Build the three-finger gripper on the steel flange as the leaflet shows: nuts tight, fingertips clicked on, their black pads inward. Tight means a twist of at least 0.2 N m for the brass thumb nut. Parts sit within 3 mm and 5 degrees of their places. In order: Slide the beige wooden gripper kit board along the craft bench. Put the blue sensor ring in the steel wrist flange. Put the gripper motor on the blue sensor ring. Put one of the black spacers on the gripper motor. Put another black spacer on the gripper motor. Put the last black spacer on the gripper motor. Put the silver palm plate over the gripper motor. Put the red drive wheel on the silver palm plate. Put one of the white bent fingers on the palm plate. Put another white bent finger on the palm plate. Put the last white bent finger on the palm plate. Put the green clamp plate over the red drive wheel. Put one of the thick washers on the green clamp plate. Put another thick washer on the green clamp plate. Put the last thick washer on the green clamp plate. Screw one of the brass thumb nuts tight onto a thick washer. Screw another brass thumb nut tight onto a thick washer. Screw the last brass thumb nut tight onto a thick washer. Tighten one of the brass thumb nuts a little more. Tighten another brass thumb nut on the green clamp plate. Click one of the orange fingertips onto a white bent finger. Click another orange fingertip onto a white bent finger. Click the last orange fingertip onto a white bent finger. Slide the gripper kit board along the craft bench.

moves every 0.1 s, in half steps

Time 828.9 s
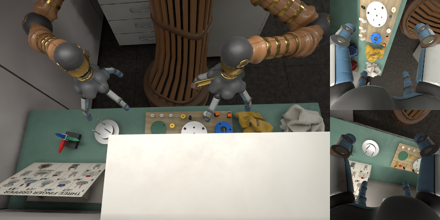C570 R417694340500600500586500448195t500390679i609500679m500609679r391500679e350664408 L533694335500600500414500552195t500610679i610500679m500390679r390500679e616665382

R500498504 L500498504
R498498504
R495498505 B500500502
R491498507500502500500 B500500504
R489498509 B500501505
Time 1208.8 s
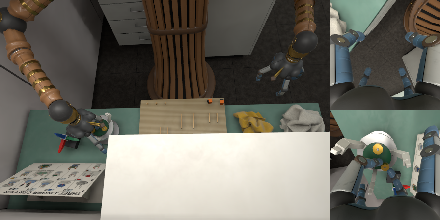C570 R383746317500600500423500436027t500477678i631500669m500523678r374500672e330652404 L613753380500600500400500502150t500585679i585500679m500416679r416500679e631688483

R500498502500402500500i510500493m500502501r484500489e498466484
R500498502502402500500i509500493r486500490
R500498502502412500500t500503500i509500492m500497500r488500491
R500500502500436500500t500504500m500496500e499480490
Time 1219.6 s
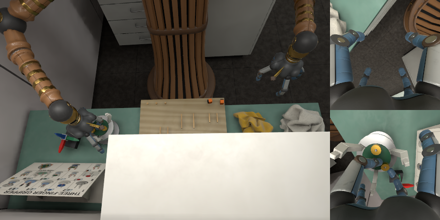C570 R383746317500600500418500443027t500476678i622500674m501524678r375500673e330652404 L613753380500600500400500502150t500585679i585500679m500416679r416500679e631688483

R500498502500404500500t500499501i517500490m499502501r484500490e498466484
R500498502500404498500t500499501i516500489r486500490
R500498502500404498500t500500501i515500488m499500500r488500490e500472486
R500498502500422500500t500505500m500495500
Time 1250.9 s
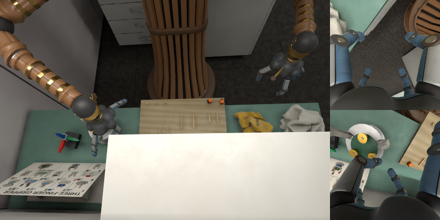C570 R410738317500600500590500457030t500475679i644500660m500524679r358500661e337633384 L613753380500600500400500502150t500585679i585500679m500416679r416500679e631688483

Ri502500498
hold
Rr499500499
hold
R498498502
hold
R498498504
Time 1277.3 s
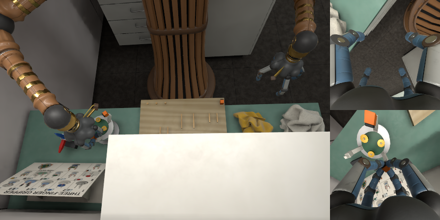C570 R392730306500600500513500401016t500484678i516501678m499520678r485500678e334636389 L613752381500600500400500502150t500585679i585500679m500416679r416500679e631688483

R502516502
hold
hold
R500510502
R500506502t500514492i479500487m500479488r521500487
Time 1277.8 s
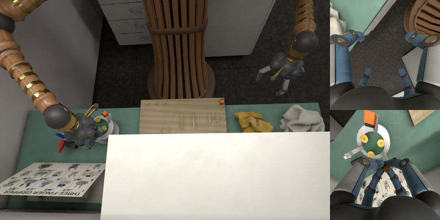C570 R392730306500600500513500401016t500484678i516501678m499520678r485500678e334636389 L613753380500600500400500502150t500585679i585500679m500416679r416500679e631688483

R500504502t500505497i492500496m500492496r507500496
Rt500499500i501500500m500501500r499500500
Rt500499500i501500500
Rt500499500i502500500m500502500r499500500
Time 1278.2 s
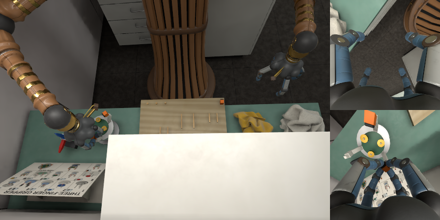C570 R392730306500600500513500401020t500482679i518500679m499521678r483499679e334636389 L613753380500600500400500502150t500585679i585500679m500416679r416500679e631688483

Rt500498500i502500500m500502500r498500500
Rt500495500i507500500m500506500r493500500
Rt500491500i508500500m500508500r489501500
Rt500493500i507500500m501505500r492501500
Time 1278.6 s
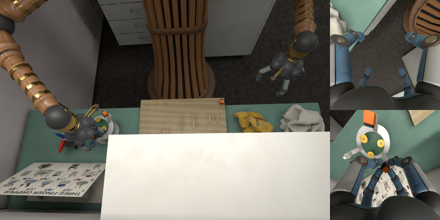C570 R392730306500600500513500401031t500476679i523500678m499527678r477500678e334636389 L613752380500600500400500502150t500585679i585500679m500416679r416500679e631688483

Rm501501500
R500494502
R502474502
R507452507500498500500
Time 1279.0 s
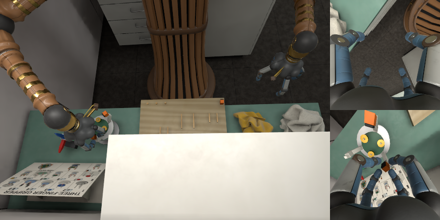C570 R392728306500600500513500401036t500472679i527500678m500528678r473500678e334635389 L613752380500600500400500502150t500585679i585500679m500416679r416500679e631688483

R529456526500492500500e496474501
R555472547500484500500m500500501e498484500
R571480559500478500500e500488496
R579484562500474498500e505494491
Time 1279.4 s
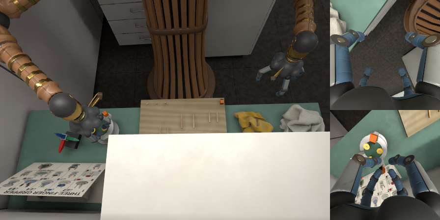C570 R403721314500600499524500403036t500472679i527500678m500528679r472500678e333631390 L613753380500600500400500502150t500585679i585500679m500416679r416500679e631688483

R585488561500474498500e515496478
R588492557502476500500e520500468
R591494550502476500500e530500455
R593494544502476498500
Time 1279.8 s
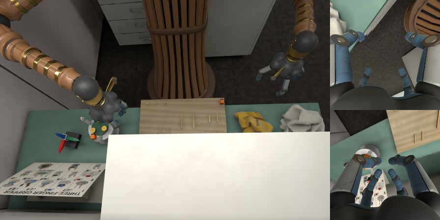C570 R419719325499600499540500408036t500472679i527500678m500528679r472500678e337630383 L613752380500600500400500502150t500585679i585500679m500416679r416500679e631688483

R596496540502476498500
R598498539500478498500
R598500539500478500500e554508438
R596500536500476500500e563504435
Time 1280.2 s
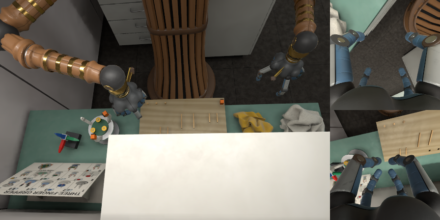C570 R444718335500600500557500418036t500472679i527500678m500528679r472500678e347632371 L613752380500600500400500502150t500585679i585500679m500416679r416500679e631688483

R596502534500476500500e569510436
R596506534500476498500e574512439
R597512532500476498500
R595520530500476498500
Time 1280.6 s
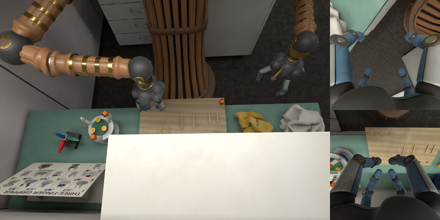C570 R466720342499600500572500430036t500472679i527500678m500528679r472500678e364634357 L613753380500600500400500502150t500585679i585500679m500416679r416500679e631688483

R594526526500476498500
R592532524500474498500e588526455
R590540523500476498500e594526459
R588544523500476500500e593530465
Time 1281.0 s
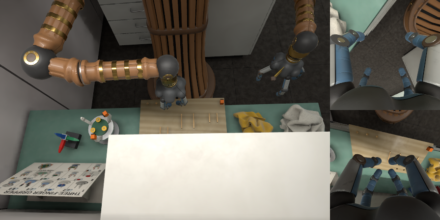C570 R487728347500600500583501445036t500472679i527500678m500528679r472500678e384640346 L613753380500600500400500502150t500585679i585500679m500416679r416500679e631688483

R586546521498476500500e592532471
R586546519498476498500e592530477
R586546519498476498500e591532483
R586546521500476498500e592534489
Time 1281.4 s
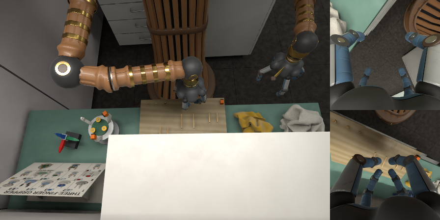C570 R507738350499600500592501461036t500472679i527500678m500528679r472500678e405647341 L613753380500600500400500502150t500585679i585500679m500416679r416500679e631688483

R586546521500476498500e594530494
R588546519498476498500e595524496
R588546519498476498500e595526502
R586546519498478498500e592528508
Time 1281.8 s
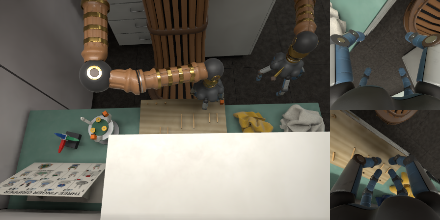C570 R527749354499600501598501479036t500472679i527500678m500528679r472500678e427653340 L613753380500600500400500502150t500585679i585500679m500416679r416500679e631688483

R584546519498478498500e589526511
R580542518498478498500e585524515
R564534516498482498500e569518515
R545522510498488498500e549512512
